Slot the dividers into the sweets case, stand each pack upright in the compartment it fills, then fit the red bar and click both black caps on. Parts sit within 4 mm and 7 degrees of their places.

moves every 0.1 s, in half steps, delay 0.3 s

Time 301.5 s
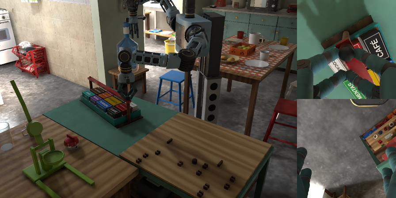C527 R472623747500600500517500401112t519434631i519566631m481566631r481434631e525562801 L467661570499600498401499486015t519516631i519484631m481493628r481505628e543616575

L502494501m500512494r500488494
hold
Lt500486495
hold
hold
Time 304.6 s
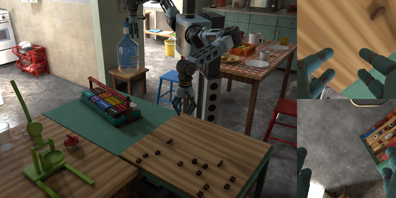C527 R472623746500600500517500401112t519434631i519566631m481566631r481434631e525562801 L542667531499600500400499494036t519526631i519474631m481474631r481526631e600588578

L631524435499504497500
L629524435498504499500e510528498
L621524438498504499500
L609522445
L593518453498504499500
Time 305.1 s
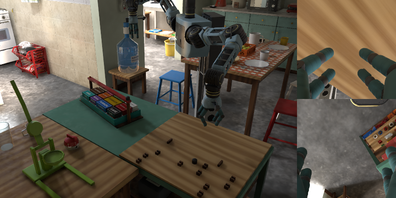C527 R472623746500600500517500401112t519434631i519566631m481566631r481434631e525562801 L571674516500600501400500497036t519526631i519474631m481474631r481526631e604590579

L571512463
L551508474
L528504486
hold
hold
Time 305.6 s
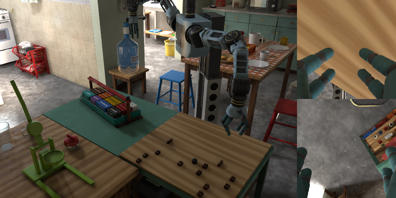C527 R472623746500600500517500401112t519434631i519566631m481566631r481434631e525561801 L592678505499600501400499500036t519526631i519474631m481474631r481526631e601598577

hold
hold
B503503497
B511512487
B522523474
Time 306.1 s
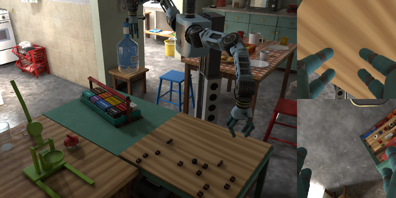C527 R472623746500600500517500401112t519434631i519566631m481566631r481434631e525561801 L595679504500600500400500500036t519526631i519474631m481474631r481526631e601598576

B531532463
B536536459
B536536459
B531530465
B521521476
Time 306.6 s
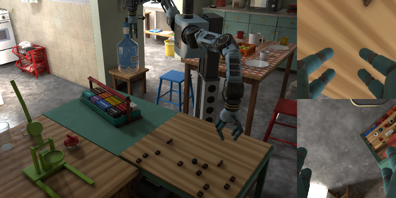C527 R468623744500600500508500400112t519434631i519566631m481566631r481434631e525561792 L570678492499600500400499508036t519526631i519474631m481474631r481526631e578598560

B509509489
hold
hold
hold
hold
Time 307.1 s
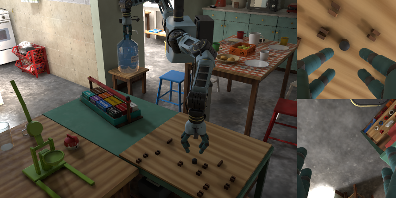C527 R462623740500600500499500400112t519434631i519566631m481566631r481434631e525562786 L541678480500600500402500517036t519526631i519474631m481474631r481526631e561598550

hold
hold
hold
hold
L504516506t500498499i500504499m500503499r500496499
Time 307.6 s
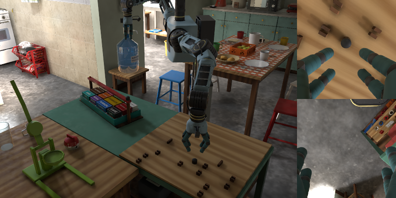C527 R462623740500600500499500400112t519434631i519566631m481566631r481434631e524561785 L541679480500600500401500517036t519526631i519474631m481474631r481526631e560598550

L502536505t500493498i500511497m500510497r500490497
L502556505t500498500i500504499m500504499r500496499
L505558504t500494499i500510498m500510498r500490498
L505552504t500502501i500497501m500497501r500503501
L503538503m500496502
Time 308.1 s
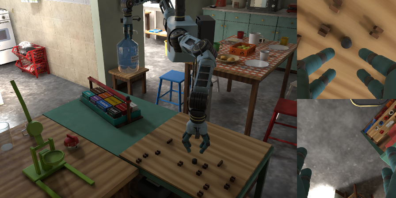C527 R463623740500600500499500400112t519434631i519566631m481566631r481434631e524561785 L542684481500600500401500517025t519522630i519480630m481480629r481520630e559600550

L501520503t500503501
L502508501i500497501m500497501r500503501
hold
hold
hold
